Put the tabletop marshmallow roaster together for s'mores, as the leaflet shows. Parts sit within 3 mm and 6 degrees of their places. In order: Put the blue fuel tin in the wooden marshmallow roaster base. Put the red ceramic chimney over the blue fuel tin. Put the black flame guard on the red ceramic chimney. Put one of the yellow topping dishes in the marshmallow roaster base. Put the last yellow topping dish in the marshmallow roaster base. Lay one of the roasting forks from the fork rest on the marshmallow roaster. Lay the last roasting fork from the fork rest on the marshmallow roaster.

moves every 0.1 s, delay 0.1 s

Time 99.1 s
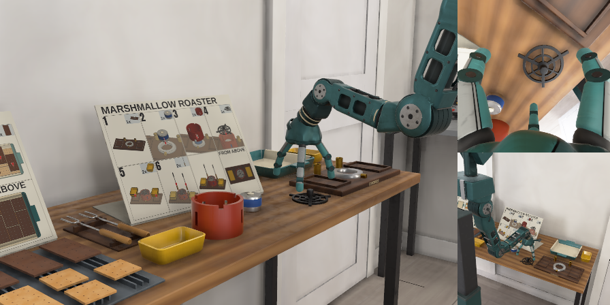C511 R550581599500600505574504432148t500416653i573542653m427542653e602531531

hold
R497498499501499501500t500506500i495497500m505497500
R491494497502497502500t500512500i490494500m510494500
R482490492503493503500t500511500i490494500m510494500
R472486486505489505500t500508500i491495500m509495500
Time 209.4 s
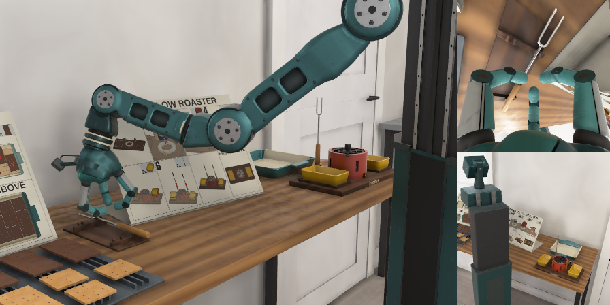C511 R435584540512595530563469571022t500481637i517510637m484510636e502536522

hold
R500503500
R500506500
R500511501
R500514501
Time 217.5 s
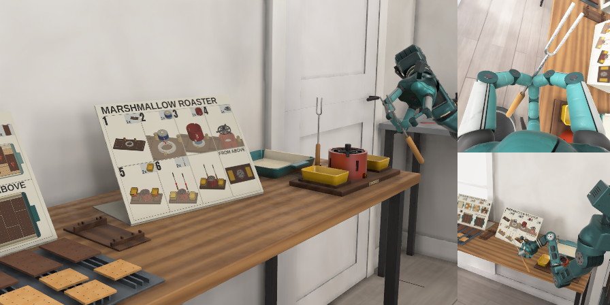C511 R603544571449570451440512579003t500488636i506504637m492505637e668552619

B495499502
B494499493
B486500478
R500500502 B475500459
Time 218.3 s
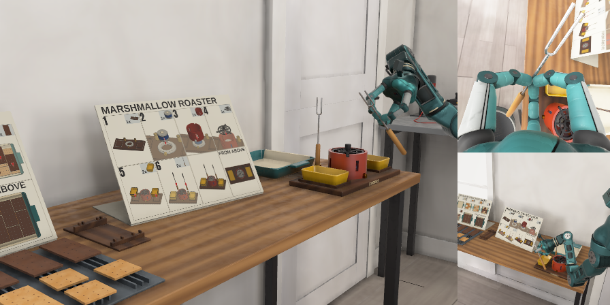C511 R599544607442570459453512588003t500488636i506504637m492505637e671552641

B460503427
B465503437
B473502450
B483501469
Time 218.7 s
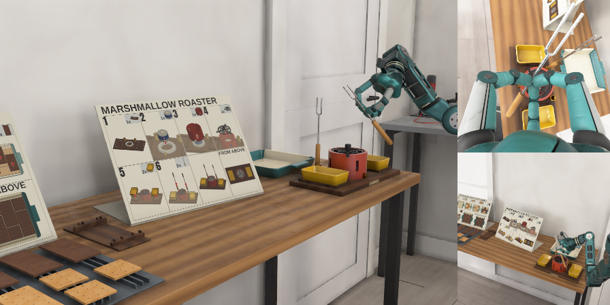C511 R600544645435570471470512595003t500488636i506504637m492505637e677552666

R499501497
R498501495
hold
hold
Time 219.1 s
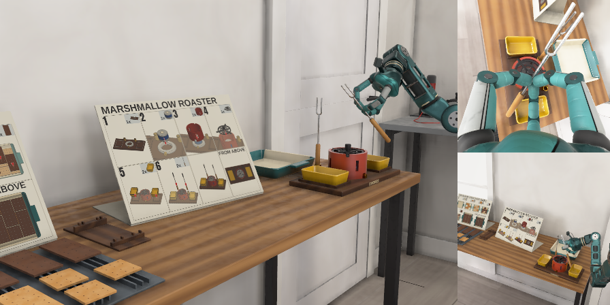C511 R601544652434570474474512596003t500488636i506504637m492505637e680552673

hold
hold
hold
hold
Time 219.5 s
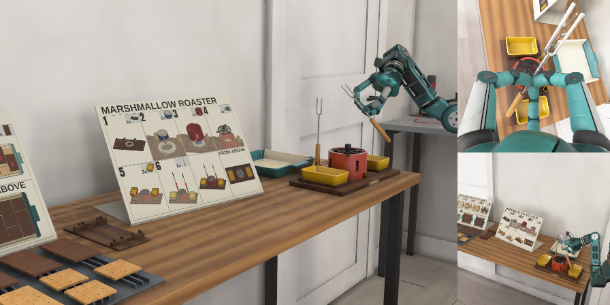C511 R601544652434570473474512596003t500488636i506504637m492505637e680552672

R498500503500499503500
R497499510499498507500
R495497520497497512500
R492496527496496517500
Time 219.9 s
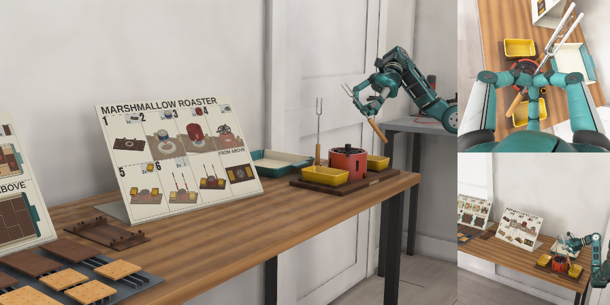C511 R600544654430566471471511595003t500488636i506504637m492505637e681552673

R489496532496495522500
R487496533495495525500
R486497529494495527500
R486499523494496527500
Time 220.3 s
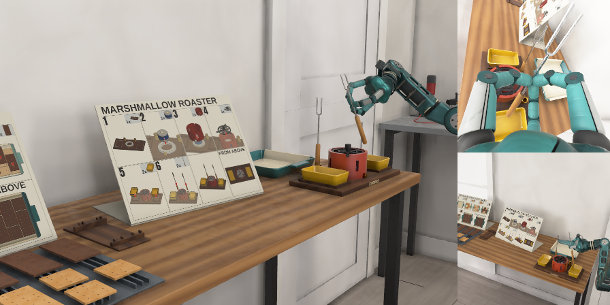C511 R595541667416538462462507592003t500488636i506504637m492505637e686554679

R486505516494498524500
R487510509494499520500
R490514504496500515500
R493516501498500510500
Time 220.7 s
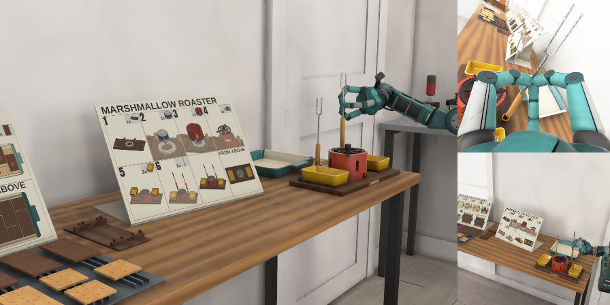C511 R589543673410506457457502590003t500488636i506504637m492505637e689555681

R496514500
R499510500
R500505500500501500500
hold
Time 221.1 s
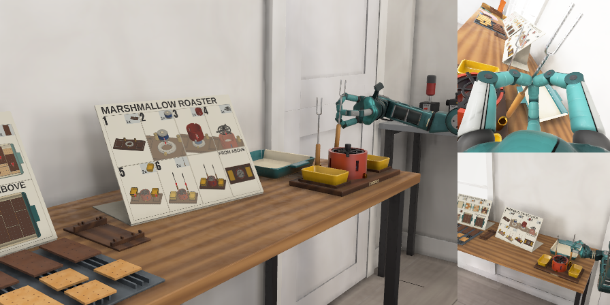C511 R587548673410500457457500590003t500488636i506504637m492505637e689555681

hold
R500500500
hold
R500501500500500497500
R501501500499500495500
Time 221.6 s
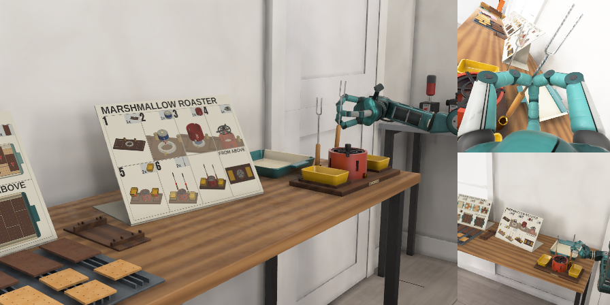C511 R587548673409500458458500591003t500488636i506504637m492505637e689555681

R501502500499500495500
R501505500499501495500
R500506500
R500506499
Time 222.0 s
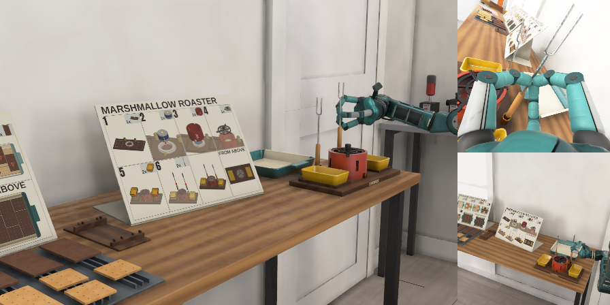C511 R588550673409507459459504591003t500488636i506504637m492505637e690555681

R500505499
R500504500
hold
hold
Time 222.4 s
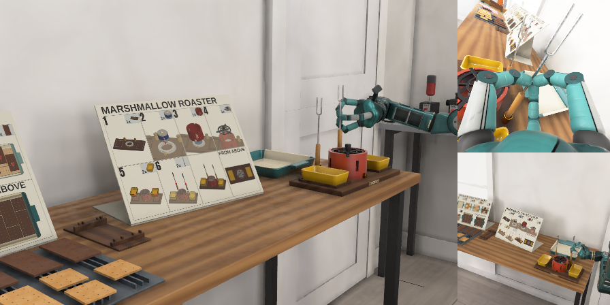C511 R588552673409507459459505591003t500488636i506504637m492505637e690556680

hold
R500501500
R500504500
R500508499
R500511499
R500513499
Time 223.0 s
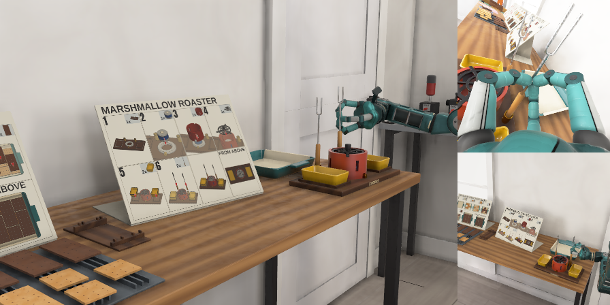C511 R588553673409507459459504591003t500488636i506504637m492505637e690556680

R500513500
R500510500
R500507500
R500504500
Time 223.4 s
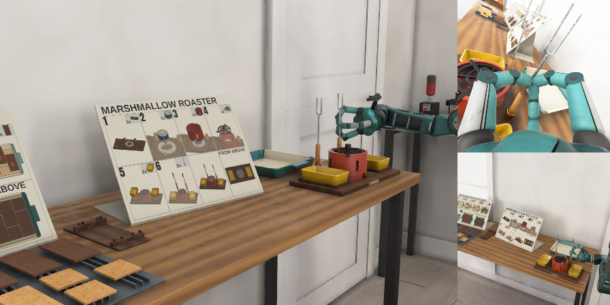C511 R587558673409506459459504591003t500488636i506504637m492505637e690556680

hold
hold
Rt500501499i497498497m503498497
Rt500495500i506503499m495503499
Rt500487501i515509500m487508500
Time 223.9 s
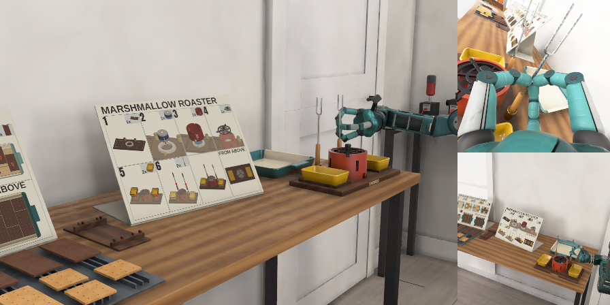C511 R588559673409506459459504591003t500487636i507504636m492505636e690556680

Rt500485502i517510501m484509501
Rm488507501
hold
Rt500499500
